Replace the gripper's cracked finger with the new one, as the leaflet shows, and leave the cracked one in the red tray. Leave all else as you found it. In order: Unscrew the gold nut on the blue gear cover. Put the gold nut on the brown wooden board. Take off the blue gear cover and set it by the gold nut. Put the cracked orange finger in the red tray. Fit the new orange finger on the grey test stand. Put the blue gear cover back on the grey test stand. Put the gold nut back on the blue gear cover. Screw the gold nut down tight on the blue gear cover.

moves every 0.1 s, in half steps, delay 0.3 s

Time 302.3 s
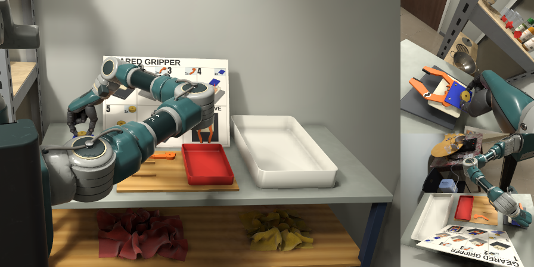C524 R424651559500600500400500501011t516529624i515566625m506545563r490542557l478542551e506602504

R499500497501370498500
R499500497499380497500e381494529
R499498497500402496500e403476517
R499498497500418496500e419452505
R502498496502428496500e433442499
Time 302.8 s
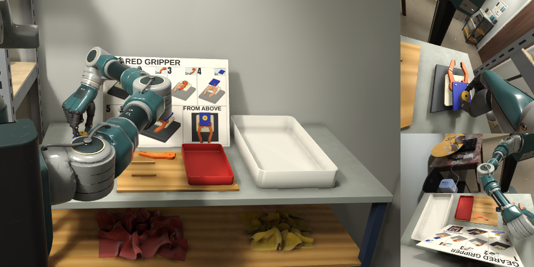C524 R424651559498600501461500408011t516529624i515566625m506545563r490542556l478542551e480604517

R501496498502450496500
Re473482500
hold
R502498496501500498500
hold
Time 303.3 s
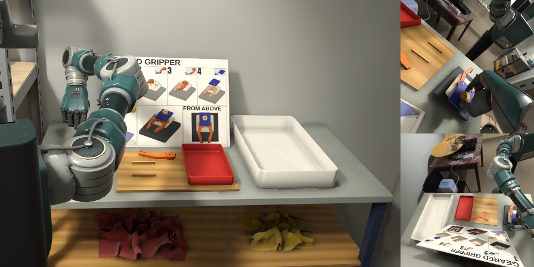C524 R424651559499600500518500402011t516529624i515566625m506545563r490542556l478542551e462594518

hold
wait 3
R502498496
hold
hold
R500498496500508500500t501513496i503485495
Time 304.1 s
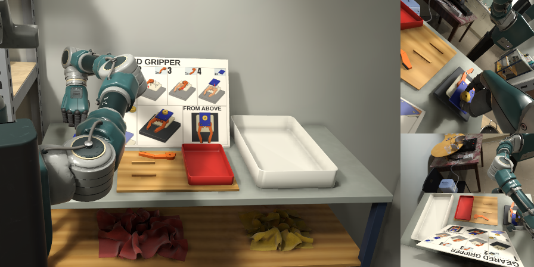C524 R424651559500600500519500402011t515529624i515566625m506545563r490542556l478542551e462593518

R500498496500524500500t500506499i501494499
R502500496502562501500t501500500i500501500
R502500496502598501500t500499500i499502500
R502500496502620501500t501499500i500502500
R499500497501626503500t501498500i500502500
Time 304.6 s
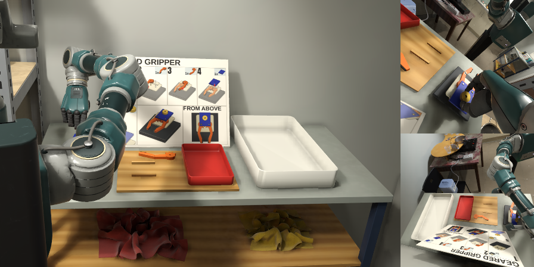C524 R424651559500600500513500401012t514528624i515566625m506545563r490542556l478542551e463593518

R497498496501626503500
R497496496501626503500t500498500i500501500
R497496496501624503500
R497498496503620504500
R497498496503608504500e574488448
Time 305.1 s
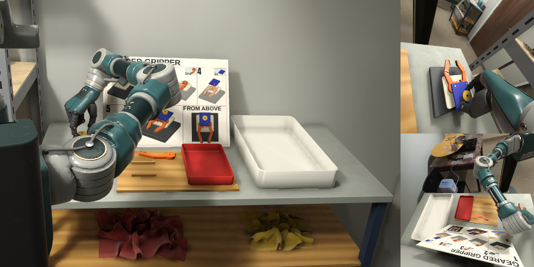C524 R425652559501600500434501425016t514526624i515570626m506545563r490542556l478542551e487595513

R497496496503598504500
R496496498501590503500i500499500m500500501r500500501
R497498496502584501500m500500502l500499501
R497498496502580501500t500499500m500499505r500497503l500499504e512490486
R497498496502578501500t501499500m500499507r500498506l500499503e506508497
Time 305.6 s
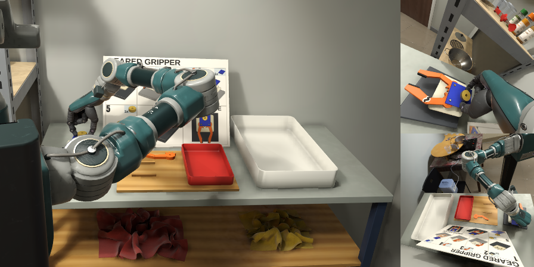C524 R425651559501600500403501522018t514525624i515571626m506545563r490542556l478542551e508593501

R499498497501584503500m500499507r500500504l501499506e501526507
R499498497502590501500m500500505r500499503l501499504e488526519
R499498497500596500500r500499503l501499504e471522530
R496498498500608500500m500500502
R496498498502604501500r500500502l500500501
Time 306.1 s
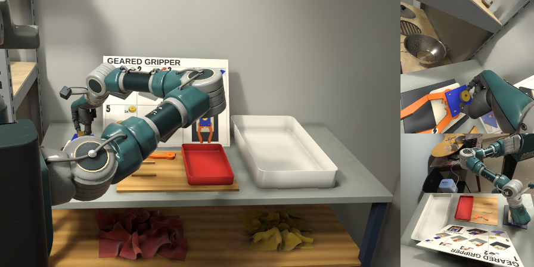C524 R425651559500600499440501580017t515524624i515570626m506543570r490540562l478540556e511592498

R496498498503568499500
R499498497r500501501
Rr500501501
hold
hold
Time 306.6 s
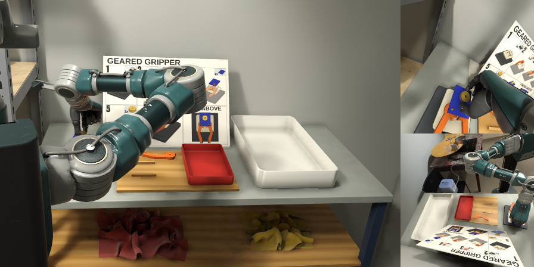C524 R424651559500600501515500599017t515524624i515570626m507543574r490539565l479539559e500593507

hold
hold
R497500496
hold
hold
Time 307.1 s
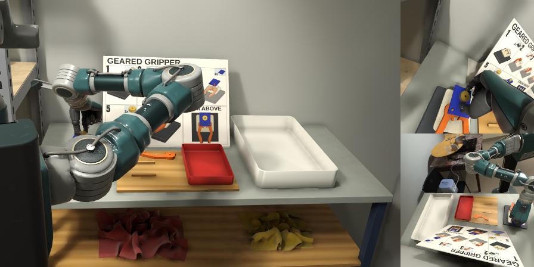C524 R424651559500600500517500599017t515524624i515570626m507543574r490540566l479539559e499592507

hold
Rt500503500i500495499
Rt500504500i500494499
Rt500504500i500495500
Rt500504500i500501500
Rt500503499i501496499
Rt501509498i502489497m500500498r500500498l500500498
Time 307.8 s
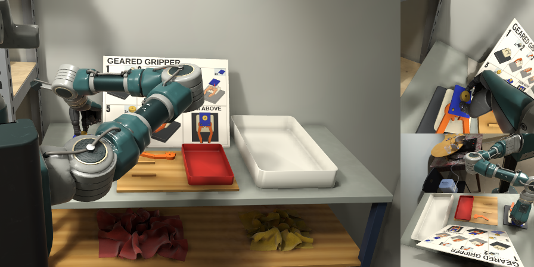C524 R424651559500600500517500599014t515527624i515567625m507543574r490540566l479539559e499592507

Rt501515496i502482495m500500497r500500497l501500497
Rt501515496i502483495m500500497r500500497
R499498497500486500500t501516495i502483495m500500497r500500497l501501497
R499498497500444500500m500500497r500500497
R501498498498406499500i503483495m500500497r500500497l500500498e564528463
R501498498500394500500m500500497r500500497l500500498
R501498498500400500500
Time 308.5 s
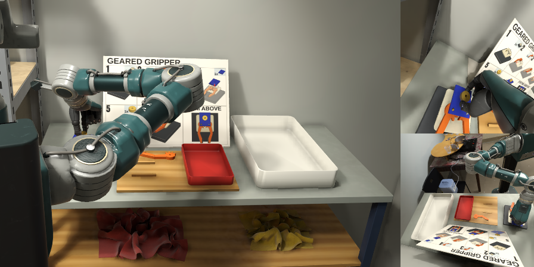C524 R424651559500600500516500599011t515528624i515566625m507543571r490540563l479539557e499593507

R499500497502406501500m500500497r500501498l500501498
R500500500500408500500e514514491
R500498500500410500500
R500500500500410500500t499515496m500501498r499501499l500501499
R499500497500406500500
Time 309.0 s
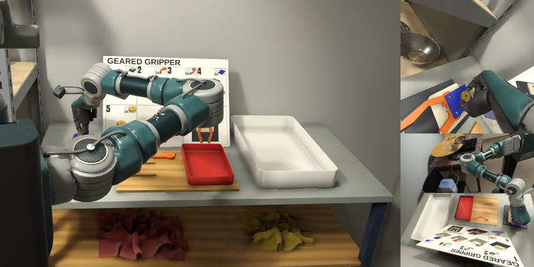C524 R424651559501600499438501578010t517529624i515566625m507543566r490540558l479540553e512599500

R499500497500402500500
R501500498498392499500r500501499
R501500498498380499500
R499500497498372499500e393502559
R499500497499370497500
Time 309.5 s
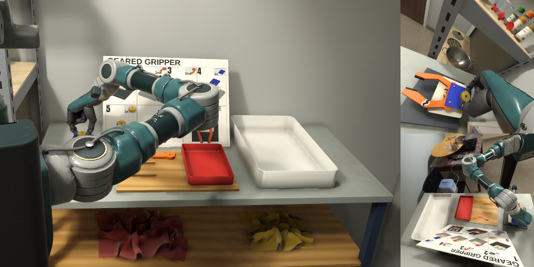C524 R424651559501600501401501511011t517529624i515566625m507544563r490542557l478542551e508602503

R499498497499370497500
R499500497499374497500e371498539
R499498497499392497500
R499498497500412496500e413466511
R499498497500424496500e425448501
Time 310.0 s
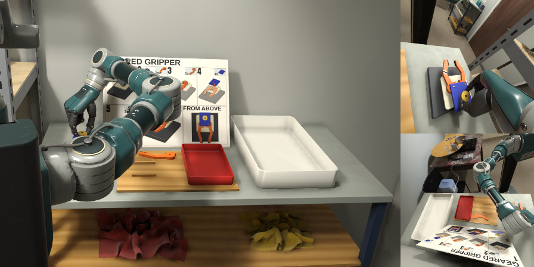C524 R424651559499600501434500425011t517529624i515566625m507544563r490542556l478542551e483603516

R501496498500438496500e435442495
R501498498500464496500
hold
R502498496501498498500
hold
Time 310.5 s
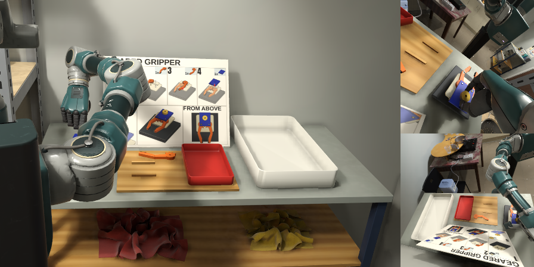C524 R424651559499600500514500401011t516529624i515566625m507544563r490542556l478542551e463594518

hold
R499498497500510500500t500513496i502486496
R499498497502526501500t500505499i501494499
R499500497502562501500t500499500i500501500e535506498
R500500496502598501500
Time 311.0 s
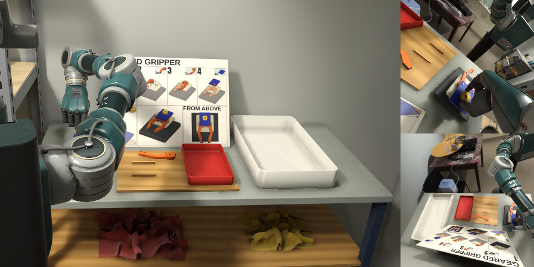C524 R424651559500600500520500402011t515529624i515566625m507544563r490542556l478542551e461593518

R500500496500620500500t501498500i500501500
R500500496499624502500t501498500i500501500e618520476
R499498497501624503500
R499498497503624504500i500501500
R499496497504622502500e609496446
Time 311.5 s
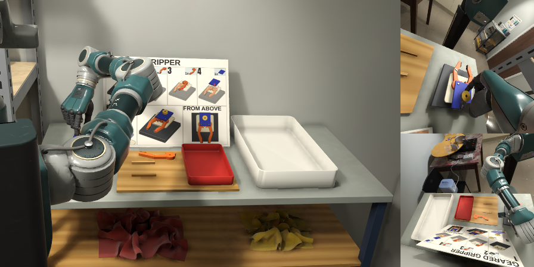C524 R424651559501600500461501408014t515527624i515568625m507544563r490542556l478542551e474594517

R498496495501620503500
R497498496501610503500e571486451
R497498496503598504500t500499500m500499503r500499502l500499501
R497498496504588502500t500498500m500499506r500497503l500498504
R498498495502582501500m500500506r500499506l500499503
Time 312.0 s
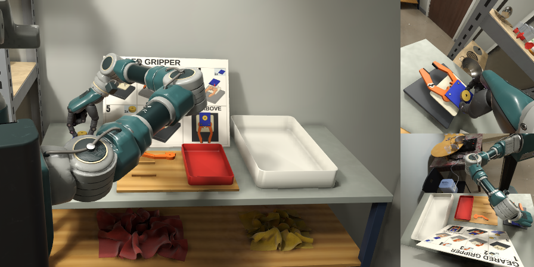C524 R424651559501600499401501488016t515526624i515570626m507544563r490542556l478542551e502595506

R497498496502578501500m499500506r500499504l501499506e512486486
R497498496502576501500m499500505r500500503l501499504e506504497
R499498497500582500500m500499503r500500502l501499504e501522507
R499498497500588500500m500500502r500500502l500500502e488530519
R498498499502594501500m500501502r500500502e471528530
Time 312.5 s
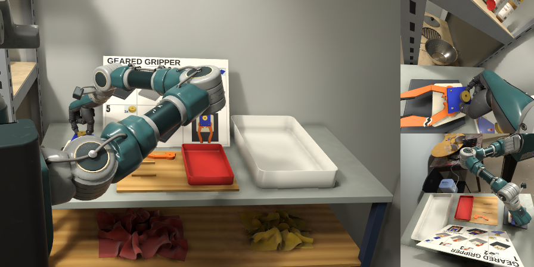C524 R424651559500600500416501555018t515524624i515570626m507544569r490540561l478540555e510590498

R496498498502606501500r500500502
R496498498502608501500
R497498496502572501500
R499498497501530498500
hold
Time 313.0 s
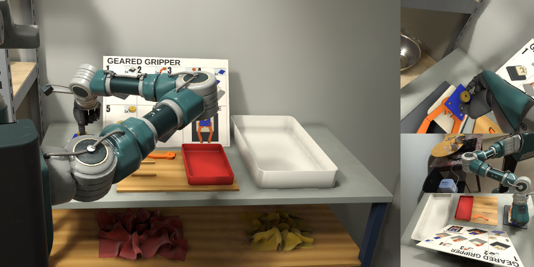C524 R424651559500600499485501599018t515524624i515570626m506544574r490540565l479539560e506595503

hold
Ri500499500
Rt500504500i500494500
hold
Rt500504500i500495500
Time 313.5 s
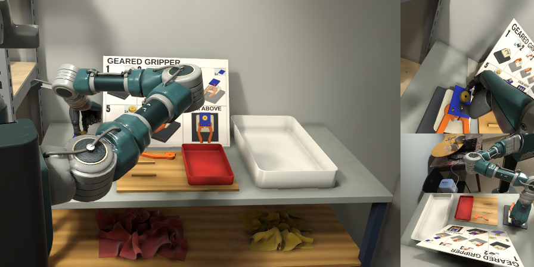C524 R424651559500600500517500599018t515524624i515570626m506544574r490540566l479539560e499593507

Rt499500500i500497499
Rt500506499i501491498m500500499r500500499l500500499
Rt501513497i502485496m500500497r500500497l501500497
Rt501517495i502481494
Rm500500497r500500497l501501497
R500500496500472500500t501517495i503481494m500500497r500500497
R500500496498426499500m500500497l500500498e554520470
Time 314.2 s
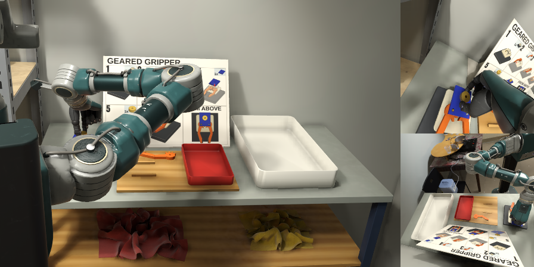C524 R424651559500600500517500599012t515527624i515565626m506544573r490540564l479539558e499593507

R502500496498398499500m500500497r500500497l500500498
R502498496500394500500m500500497l500500498
R501500498500402500500
R501500498500406500500m500500497r500501498l500501498e524516483
R503500499500410500500
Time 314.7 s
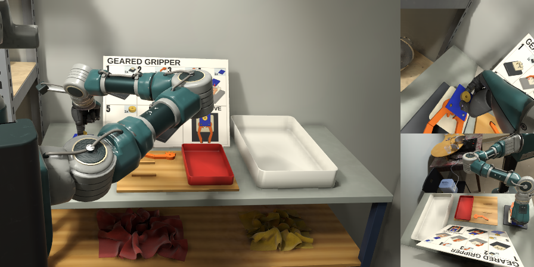C524 R424651559501600499486501599011t516529624i515565626m506544569r490540560l479540555e507595503

R503500499500410500500t499516496m500500497l500501498
R503500499500408500500m500501498r499501499
R502500501500404500500
R502500501500398500500
R502500501498386499500t499514496i503483495r500502499
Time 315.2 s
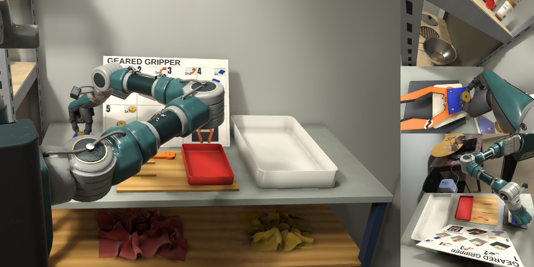C524 R424651559501600500418501557011t517528624i515565626m506544564r490541557l478541552e511600500

R502502501498376499500t498513496e404510558
R500500500498372499500t498512496i502484495
R500500500500372500500t498511497e375496554
R500500500498370499500t498512496
R498498499499378497500t498515496i503481494
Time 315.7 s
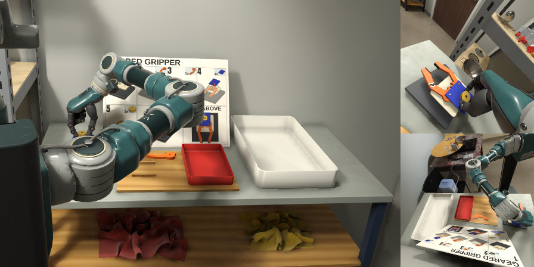C524 R424651559501600500407501463011t517529624i516565626m506545563r490543556l478541551e498603510

R498500499499398497500i503480494e403486517
R496498498501418498500e422456507
R498498499501428498500t498516495e432440496
R498496499501448498500t498515495i503481494e448454496
R498496499501474498500
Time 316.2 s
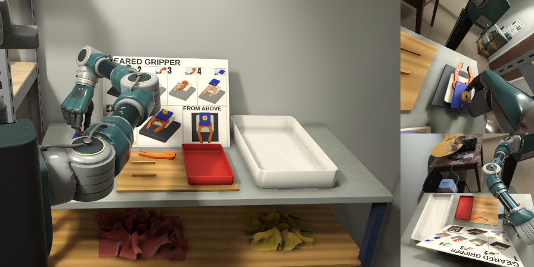C524 R424651559499600500484500401011t516529624i515565626m506545563r490543556l478541551e471602518

hold
hold
hold
R496498498500510500500t500510498i502487497
R497498496500524500500t500502499i501497499
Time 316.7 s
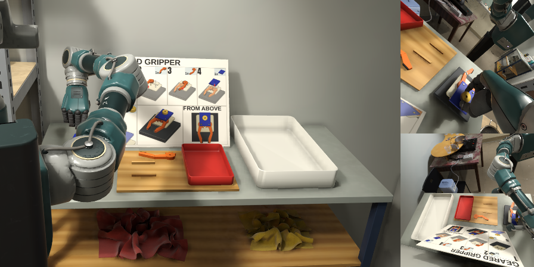C524 R425651559500600500519500402011t515529624i515565626m506545563r490543556l478541551e462593518

R497500496502562501500t500499500i500501500e535504498
R497500496502598501500t500499500
R499500497502620501500t500498500i500501500
R502498496501626503500t500498500i500502500e622520478
R502496496501626503500t500497500i500503500
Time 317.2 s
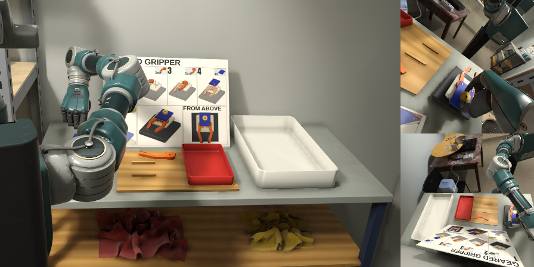C524 R424651559500600500501500400014t515527624i515567626m506545563r490543556l478541551e464593518

R502496496501626503500t500499500m500499502r500499501l500499501
R497496496502626501500m500499505r500499502l501498503e610496444
R497498496501624503500i500500499m500499507r500498506l501498505
R497498496503612504500t500499500m500499507r500500504l500500504e574486448
R499498497503598504500i500499500m500500502r500499502l500500502
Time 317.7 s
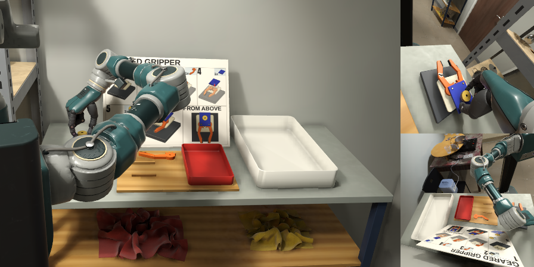C524 R424651559501600500414501449018t515524624i515570626m506545563r490543556l478541551e493595511

R497496496504590502500m500500502r500500502l500500502
R497498496502582501500m500500502
R497498496502578501500r500500502e512488486
R499498497501576503500m500500502r500500502l500500502e506508497
R499498497501582503500m500500502r500500502e498524508
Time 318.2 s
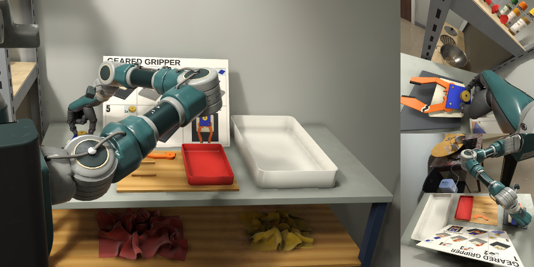C524 R424651559501600499405501531018t515524624i515571626m507544570r490541561l478540556e509592500

R498498499500588500500r500500502e487530520
R496498498500596500500l501500501e467524533
R496498498500608500500r500499501
R497498496502604501500
R497496496503568499500
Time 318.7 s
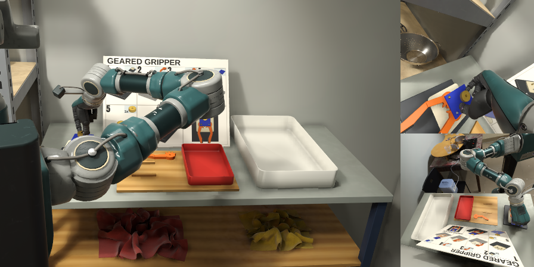C524 R424651559500600499453501588018t515524624i515570626m507543574r490541565l478539559e510593500

R499498497
hold
hold
Ri500497500
Rt500504501i500494500
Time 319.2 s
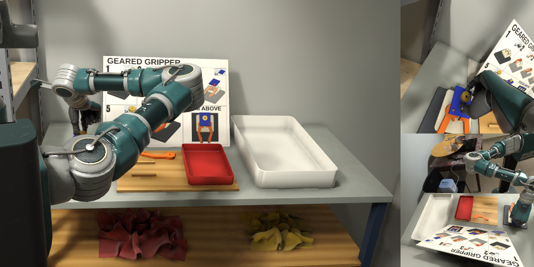C524 R424651559500600500517500599018t515524624i515570626m507543574r490540566l479539560e499592507

Ri500494500
Rt500505500i500498499
Ri501495499
R499500497500468500500t501508497i501489497m500500498r500500498l500500498
R499500497498422499500t501514496i502483495m500500497r500500497e557522469
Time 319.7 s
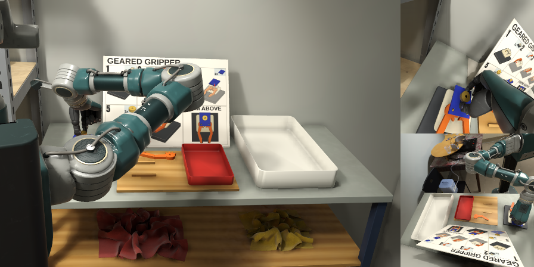C524 R424651559500600500517500599014t515526625i515567626m507543574r490540566l479539560e499592507

R502498496498396499500t502516495i503481494m500500497r500500497l501500497
R502498496500396500500m500500497r500500497
R502498496502402501500m500500497r500500497l501501498
R501498498502406501500t500515496m500500497r500500497l500500498e524518483
R501498498500410500500m500500497r500500497l500500498
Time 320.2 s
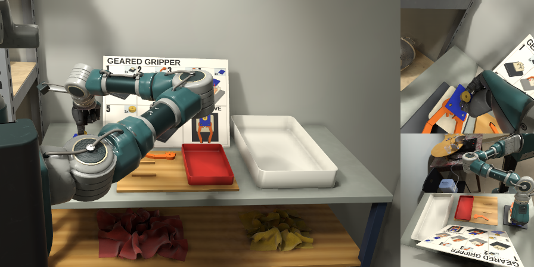C524 R424651559500600499484501599011t515528624i515565625m507543572r490540564l479539558e507595503

R501498498500412500500
R501500498500408500500m500500497r500501497l500501498e480528521
R501500498500404500500
R501500498498396499500m500500497l500501498
R501500498498384499500
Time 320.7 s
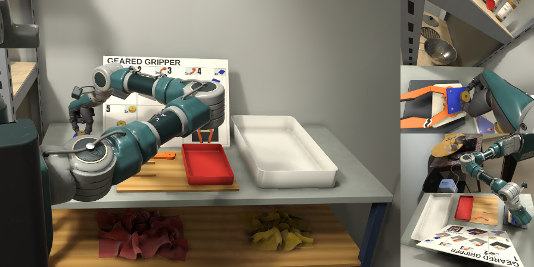C524 R424651559501600500413501550011t516529624i515565625m507543567r490540559l479540554e512600500

R501500498498376499500t499514496m500501498r499501499l500501499
R499500497498372499500e383502561
R499500497499372497500
R499498497499370497500m500501500r500502499
R501498498499380497500e380490532
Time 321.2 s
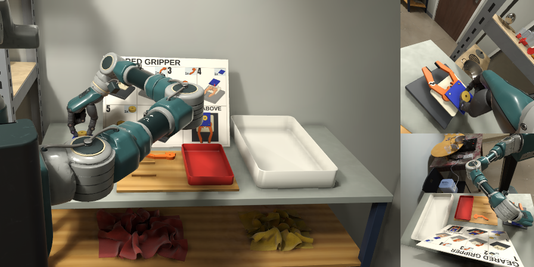C524 R424651559500600501408500461011t516529624i515565626m507544563r490541557l478541552e498605510

R499498497497402496500e401470516
R499498497500420496500e421446504
R499496497502430496500e430438500
R501496498501450498500e450454497
R501496498499476497500
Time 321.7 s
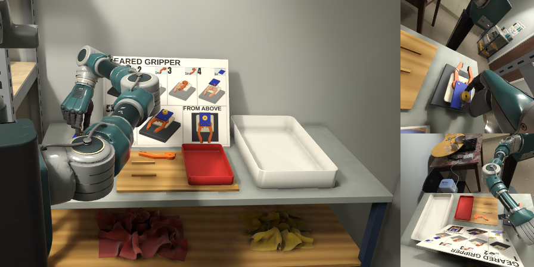C524 R424651559498600500478500402011t516529624i515565626m507545563r490543556l478542551e471602519

hold
hold
R499498497501510498500t500513496i503483495
R499498497503526499500t500506498i501492498
R499498497502562501500t501500500i499500500e535504498
